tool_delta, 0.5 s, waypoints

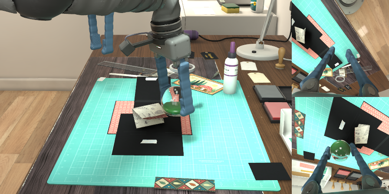R 66 378 882, 14 99 8, -50 0 87, 66. L -122 316 1124, 0 100 0, -63 0 78, 40. Camera 475, 0 38 92, 100 1 0

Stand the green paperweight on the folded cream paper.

R518578512499500500490 L500500500
